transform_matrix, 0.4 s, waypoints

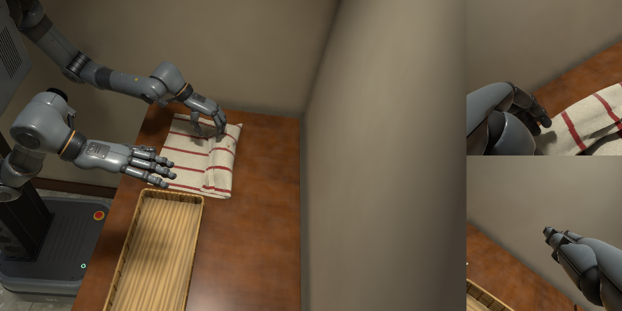R 481 -229 263, 31 -3 -95, 95 -7 31, 28, tips 58 103 74, 33 143 96, 6 153 101, -22 144 97. L 631 101 81, 20 -21 -96, -97 9 -23, 40, tips 17 -18 124, 26 -75 125, 6 -75 125, -15 -75 121. Base. Camera 673 -698 943, 4 64 -77, 100 4 8
right matrix: 0.077 0.947 0.310 0.481 0.997 -0.073 -0.027 -0.229 -0.003 0.311 -0.950 0.263; gripper: 0.028; thumb: 0.058 0.103 0.074; index: 0.033 0.143 0.096; middle: 0.006 0.153 0.101; ring: -0.022 0.144 0.097
left matrix: -0.137 -0.970 0.203 0.631 -0.973 0.094 -0.210 0.101 0.184 -0.226 -0.956 0.081; gripper: 0.040; thumb: 0.017 -0.018 0.124; index: 0.026 -0.075 0.125; middle: 0.006 -0.075 0.125; ring: -0.015 -0.075 0.121
base: 0.000 0.000 0.000

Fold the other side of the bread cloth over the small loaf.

right matrix: 0.078 0.947 0.311 0.481 0.997 -0.073 -0.027 -0.229 -0.003 0.312 -0.950 0.263; middle: 0.006 0.153 0.100
left matrix: -0.079 -0.997 0.002 0.524 -0.997 0.079 0.002 0.193 -0.002 -0.002 -1.000 0.089; thumb: 0.017 -0.019 0.124; index: 0.027 -0.075 0.125
